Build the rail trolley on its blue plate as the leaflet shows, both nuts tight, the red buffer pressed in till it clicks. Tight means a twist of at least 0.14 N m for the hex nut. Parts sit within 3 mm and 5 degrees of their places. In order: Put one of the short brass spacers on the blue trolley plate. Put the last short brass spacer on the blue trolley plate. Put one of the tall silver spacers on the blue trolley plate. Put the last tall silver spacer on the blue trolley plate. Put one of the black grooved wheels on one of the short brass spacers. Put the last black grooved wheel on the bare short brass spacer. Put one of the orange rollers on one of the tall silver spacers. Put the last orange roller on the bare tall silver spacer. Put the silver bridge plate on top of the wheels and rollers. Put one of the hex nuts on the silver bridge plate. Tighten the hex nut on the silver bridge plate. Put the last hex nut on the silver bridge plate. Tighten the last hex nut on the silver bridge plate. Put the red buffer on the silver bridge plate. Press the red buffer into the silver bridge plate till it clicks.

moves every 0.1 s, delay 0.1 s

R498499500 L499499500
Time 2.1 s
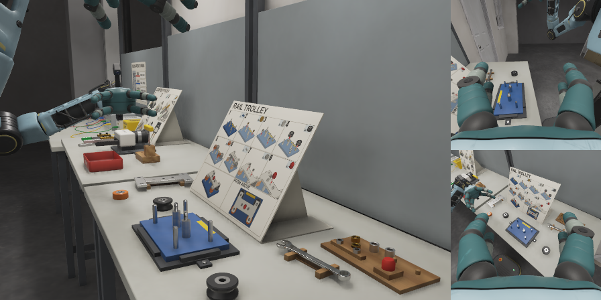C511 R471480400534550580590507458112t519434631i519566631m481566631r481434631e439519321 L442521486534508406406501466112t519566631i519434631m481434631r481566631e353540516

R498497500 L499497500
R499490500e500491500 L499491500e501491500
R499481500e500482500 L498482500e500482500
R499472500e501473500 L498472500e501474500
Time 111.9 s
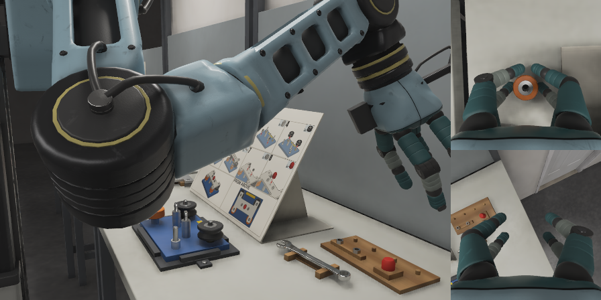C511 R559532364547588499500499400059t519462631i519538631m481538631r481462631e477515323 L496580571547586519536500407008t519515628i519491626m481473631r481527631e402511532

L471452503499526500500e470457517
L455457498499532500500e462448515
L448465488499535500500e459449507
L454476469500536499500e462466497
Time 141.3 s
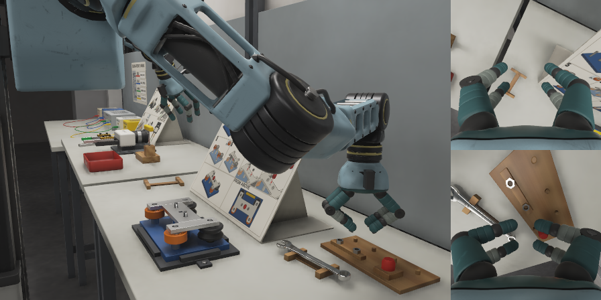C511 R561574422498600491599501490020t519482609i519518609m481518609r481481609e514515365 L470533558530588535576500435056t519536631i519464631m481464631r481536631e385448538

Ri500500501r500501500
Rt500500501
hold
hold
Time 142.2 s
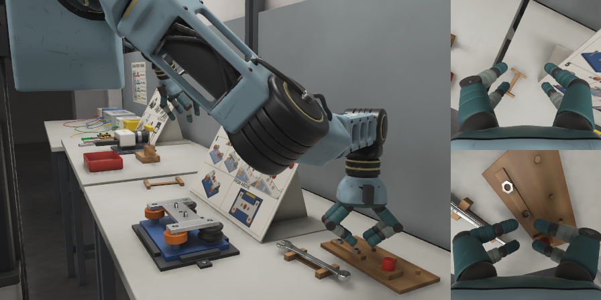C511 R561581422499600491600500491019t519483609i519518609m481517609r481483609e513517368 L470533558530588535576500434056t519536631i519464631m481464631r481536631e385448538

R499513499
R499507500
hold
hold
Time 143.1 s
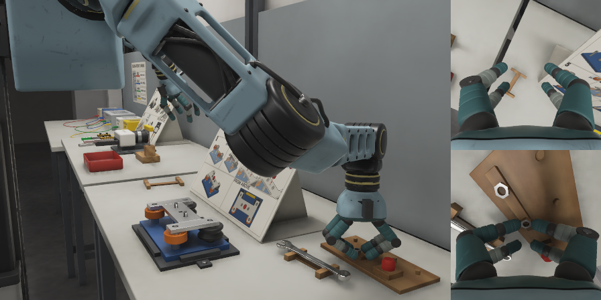C511 R561586421499600491600500491012t519487609i519514609m481513609r481486609e513517369 L470533558530588535576500434056t519536631i519464631m481464631r481536631e385448538

Rt500499500i500501500m500495500r500505500
Rm500495500r500505500
Ri500501499m500495500r500505500
Rm500495500r500505500
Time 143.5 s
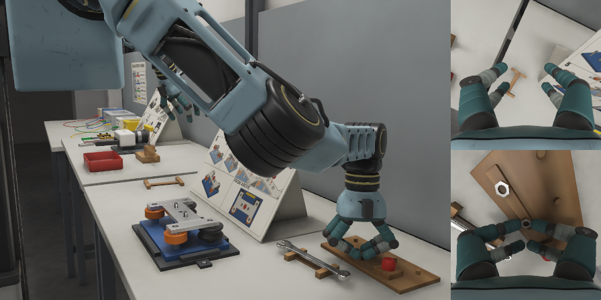C511 R561586421499600491600500491012t519486609i519514609m481508609r481492609e513517369 L470533558530588535576500434056t519536631i519464631m481464631r481536631e385449539

Rt500502499i500497499m500499499r500501499
Rt500504498i500495497m500498497r500502497
Rt500505500i500495500m500498499r500503499
Rt500499500i500499500r500502499
Rt500500499i500498499m500496498r500504498
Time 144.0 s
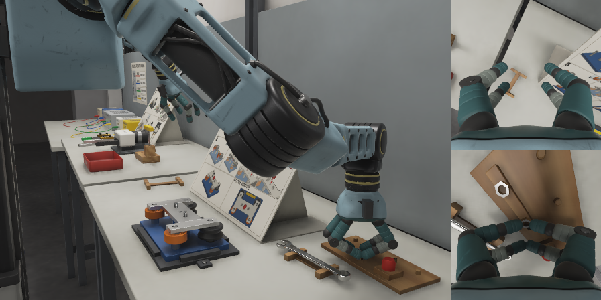C511 R561586421499600491600500491007t519489608i519512608m481506608r481493608e513517369 L470533558530588535576500434056t519536631i519464631m481464631r481536631e385448538

Rt500501498
R499498499i500497498m500495497r500505497
R499495498
R499490498i500498499
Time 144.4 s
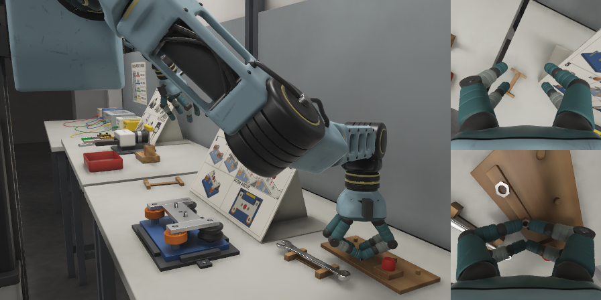C511 R561585421499600491600500491005t519489607i519510607m481506609r481494609e513517368 L470533558530589535576500434056t519536631i519464631m481464631r481536631e385449539

R498485498t500501500
R492478499500496500500i500499500
R499500499500500500500t500503502i500497502m500498500r500502500
Rt500503502
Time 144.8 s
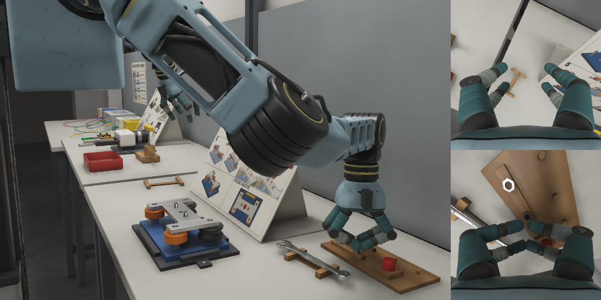C511 R560581421500600491600500493002t519490608i519509607m481506609r481494609e513516366 L470533558530588535576500434056t519536631i519464631m481464631r481536631e385448538

Rt500504502i500497502
Rt500501501i500500501m500498499r500502499
Rt500501499i500498499m500495497r500505497
Rt500502498i500496497m500494496r500507496
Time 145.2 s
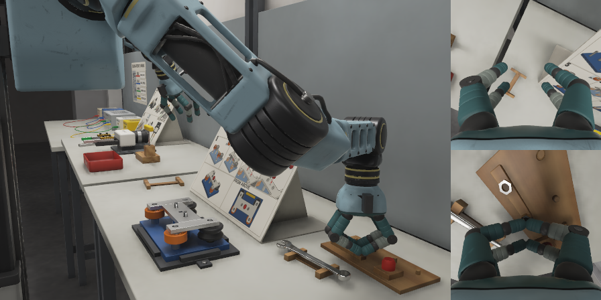C511 R561583421499600491600500491000t519493609i519507609m481506610r481494610e513516367 L470533558530589535576500434056t519536631i519464631m481464631r481536631e385448539

Rt500501498i500498498m500496497r500504497
Rt500495499i500504499m500504498r500496498
Rt500490501i500510501m500510499r500490499
Rt500490501i500511501m500511499r500489499
hold
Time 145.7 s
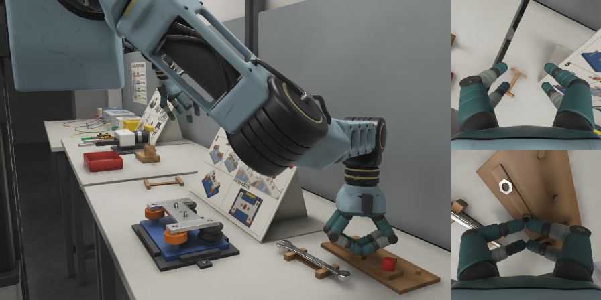C511 R561583421499600491600500491005t519489608i519510608m481509609r481491609e513517367 L470533558530588535576500434056t519536631i519464631m481464631r481536631e385448538

hold
Rr500498500
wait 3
R500501499
R500502499
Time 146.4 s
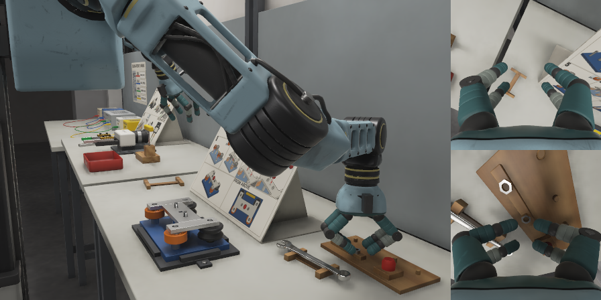C511 R561583421499600491600500491020t519482609i519518609m481517609r481482609e513517367 L470533558530588535576500434056t519536631i519464631m481464631r481536631e385448538

R500503499
R500504499
R500503499
R500502499
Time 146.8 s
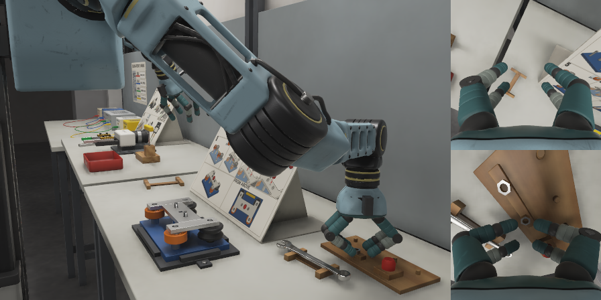C511 R561585421499600491600500491020t519482609i519518609m481517609r481482609e513517368 L470533558530588535576500434056t519536631i519464631m481464631r481536631e385448538

hold
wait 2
Rt500505500i500495500m500495500r500505500
R499500500
Rt500505500i500495500m500495500r500505500
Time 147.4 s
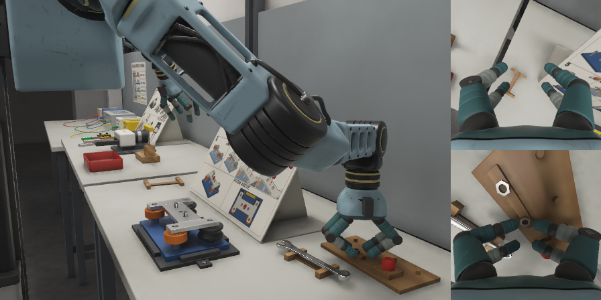C511 R561585421499600491600500491015t519485609i519516609m481516609r481484609e513517368 L470533558530588535576500434056t519536631i519464631m481464631r481536631e385448538

Rt500505500i500495500m500495500r500505500
R499499499t500505500i500495500m500495500r500505500
Rt500505500i500495500m500495500r500505500
Rt500500499i500500499m500495500r500505500
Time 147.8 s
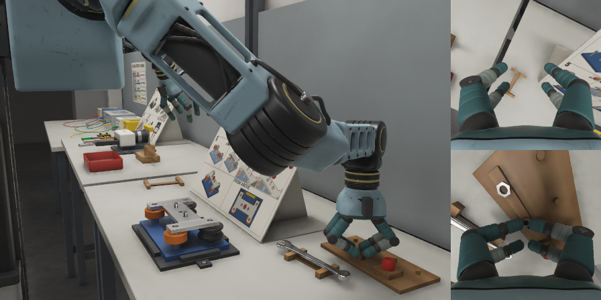C511 R561585422499600491600500491004t519490610i519511609m481510609r481490609e513517368 L470533558530588535576500434056t519536631i519464631m481464631r481536631e385448538

Rm500495500r500505500
Rt500502498i500497498m500499499r500501499
Rt500504498i500495497m500498497r500502497
R499500499i500495498
hold
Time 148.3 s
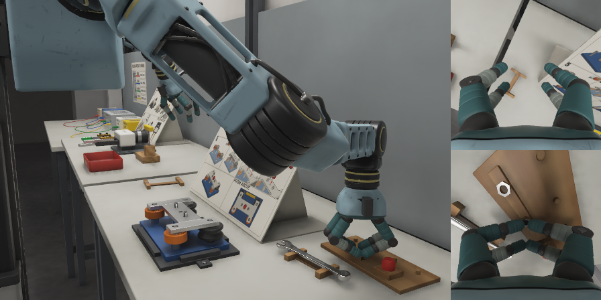C511 R561585421499600491600500491003t519491609i519510609m481507609r481493609e513517368 L470533558530589535576500434056t519536631i519464631m481464631r481536631e385449539

hold
R499499499
R499497499
R499495499
R500492499
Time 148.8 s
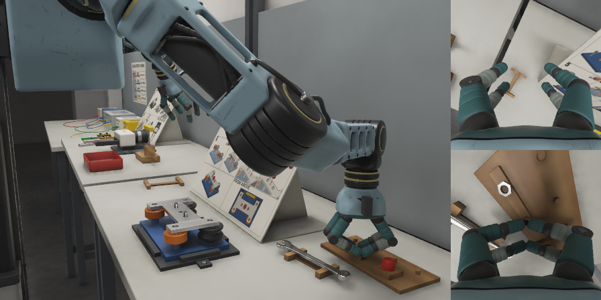C511 R561584421499600491600500491003t519491609i519511610m481506608r481493608e513517368 L470533558530589535576500434056t519536631i519464631m481464631r481536631e385449539

R499486499
R496480499500497500500
R484477501500490500500
R469476503500482500500e495502483
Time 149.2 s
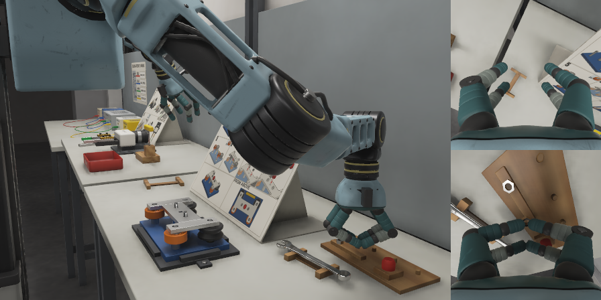C511 R560580422500600491600500492003t519491609i519511610m481506608r481493608e514516367 L470533558530589535576500434056t519536631i519464631m481464631r481536631e385448538

R453477505500474500500e492504479
R442477508500469500500e491505480
R436479511500465501500e494502485
R435482515500464501500t500503499i500494496e501497491
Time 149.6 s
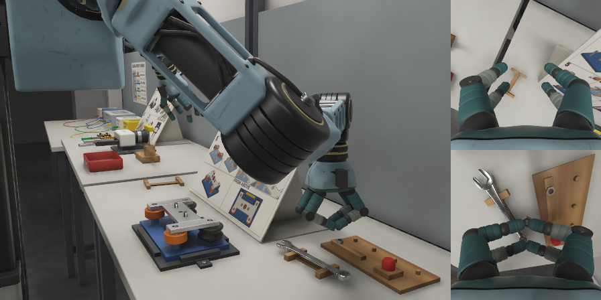C511 R546572424503600492598498521003t519491609i519511610m481506608r481493608e512517360 L470533558530589535576500434056t519536631i519464631m481464631r481536631e385448538

R436483520500464501500e504496501
R437485525500464501500e509494511
R438487529499464502500e510495521
R439489533500463502500e512493530
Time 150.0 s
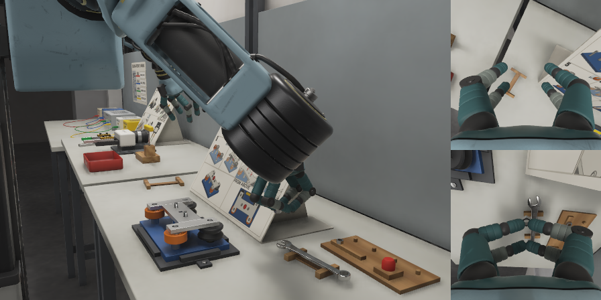C511 R525566432507600494581498559003t519491610i519510610m481506608r481493608e512516358 L470533558530588535576500434056t519536631i519464631m481464631r481536631e385449539

R441491535500463501500e513491538
R442491537500463501500e514488544
R442492537500463501500e509490549
R442493537500463501500e506489552
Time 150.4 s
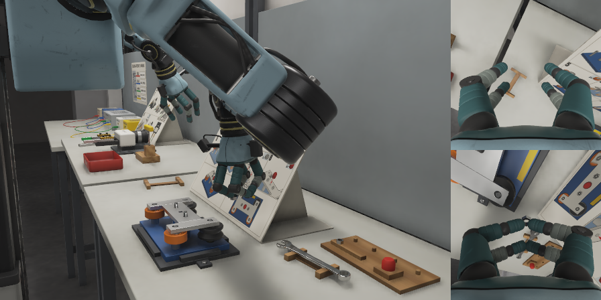C511 R506563444508600496550499587003t519491610i519510610m481506608r481493608e517513369 L470533558530589535576500435056t519536631i519464631m481464631r481536631e385449539

R442494535500463501500e501488553
R444496532500465501500
R455502525500471501500
R467507517501478501500
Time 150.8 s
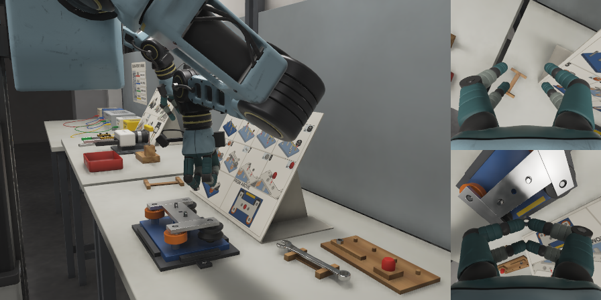C511 R485562457509600499507500600003t519491610i519510610m481506608r481493608e517509390 L470533558530588535576500435056t519536631i519464631m481464631r481536631e385449539

R481513509501487501500
R491515503
R497512500
hold
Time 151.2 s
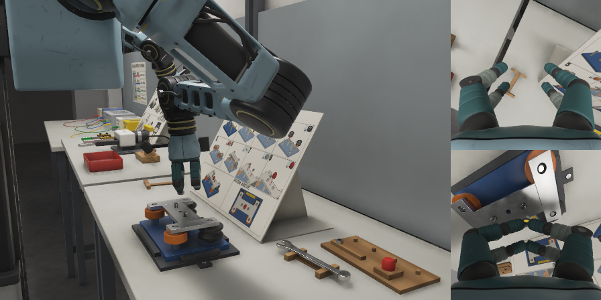C511 R481567460508600500496500600003t519491610i519510610m481506608r481493608e515510393 L470533558530588535576500434056t519536631i519464631m481464631r481536631e385449539

hold
hold
hold
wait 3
R500500498
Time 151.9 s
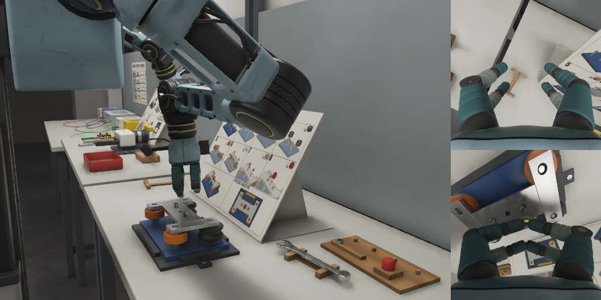C511 R481567460508600501496500600003t519491610i519510610m481506608r481493608e515510393 L470533558530588535576500434056t519536631i519464631m481464631r481536631e385449539

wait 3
R499500498
R498502496
R496503495
R495504495
R494504495
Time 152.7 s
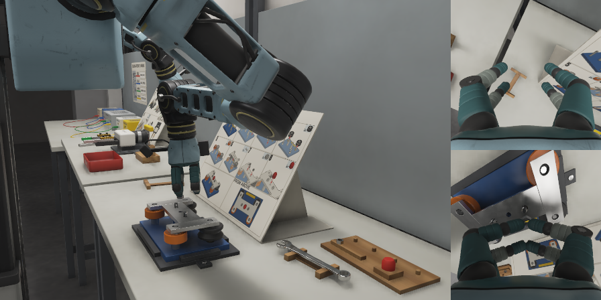C511 R480568459508600501496500600003t519491610i519510610m481506608r481493608e515511393 L470533558530589535576500434056t519536631i519464631m481464631r481536631e385449539

R494505496
R495505496
R497506497
R499506498
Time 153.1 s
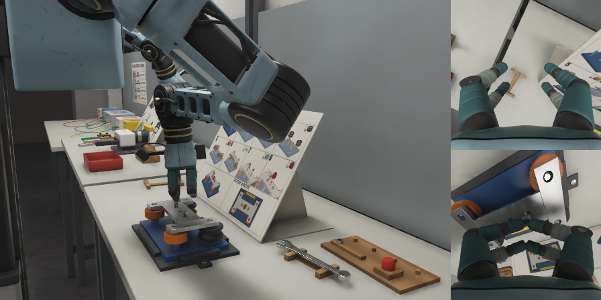C511 R479569458508600501496500600003t519491610i519510610m481506608r481493608e514511393 L470533558530588535576500434056t519536631i519464631m481464631r481536631e385449539

R500506499
R500499499
hold
Rt500505496i500497500
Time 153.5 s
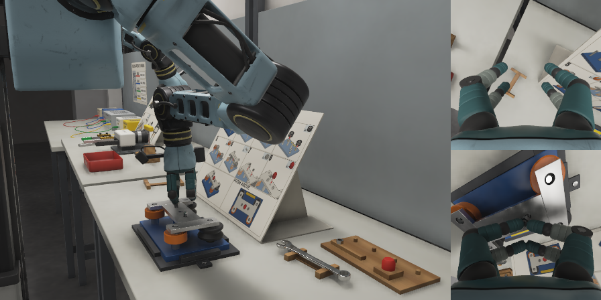C511 R478571458508600501496500600003t519490611i519509607m481506608r481493608e514512392 L470533558530588535576500434056t519536631i519464631m481464631r481536631e385449539

hold
R499499498
hold
R500498498i500495496
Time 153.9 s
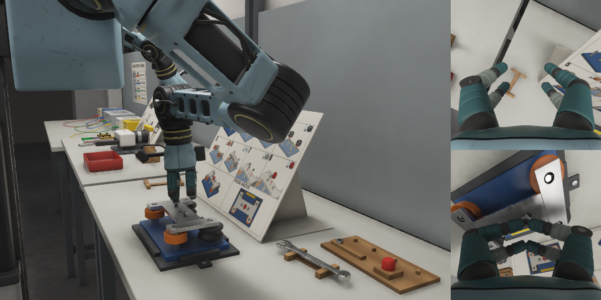C511 R478570458508600501496500600003t519491609i519510610m481506608r481493608e514511392 L470533558530588535576500434056t519536631i519464631m481464631r481536631e385449539

R501495498
R503491499
R505490499
R507491500
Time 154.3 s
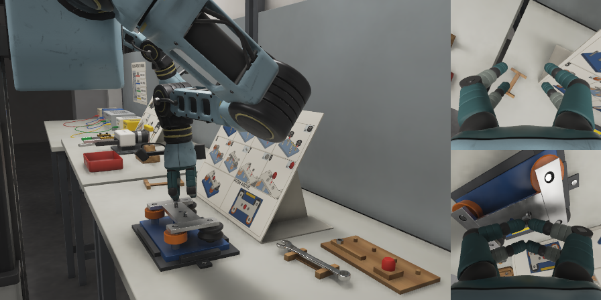C511 R479568458508600501496500600003t519491609i519511610m481506608r481493608e515511392 L470533558530588535576500434056t519536631i519464631m481464631r481536631e385449539

hold
hold
hold
hold
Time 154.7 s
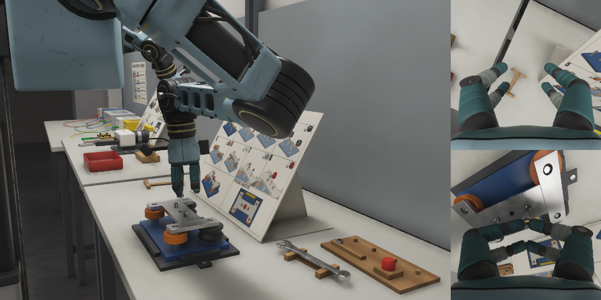C511 R481567458508600501496500600003t519492609i519511610m481506608r481493608e516510392 L470533558530588535576500434056t519536631i519464631m481464631r481536631e385449539

hold
R499500499
R498501499
R496503499
R496504498
R495504499
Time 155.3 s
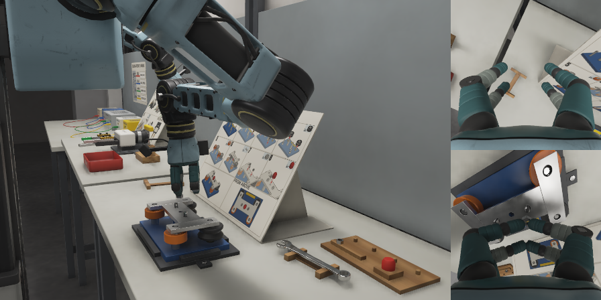C511 R480567458508600501496500600003t519492609i519511610m481506608r481493608e516510392 L470533558530588535576500434056t519536631i519464631m481464631r481536631e385449539

R496504499
R496504500
R497505499
R497505499
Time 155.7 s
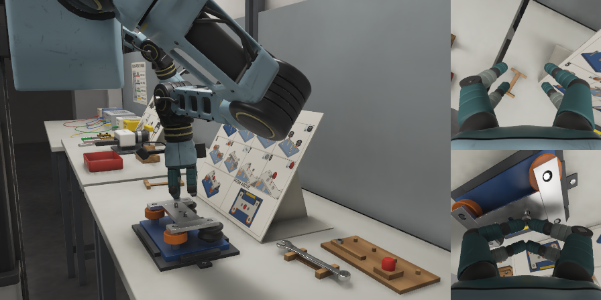C511 R479569459508600501496500600003t519492609i519511610m481506608r481493608e515511393 L470533558530588535576500434056t519536631i519464631m481464631r481536631e385449539

R498506499
R499506499
R499506498
R499504498
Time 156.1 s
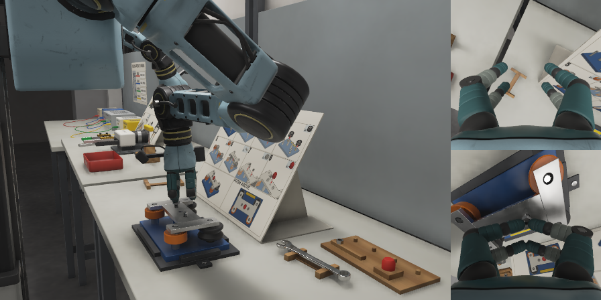C511 R478571459508600501496500600003t519491609i519511610m481506608r481493608e514511393 L470533558530588535576500434056t519536631i519464631m481464631r481536631e385449539

hold
R500500499t500503499i500494496
hold
hold
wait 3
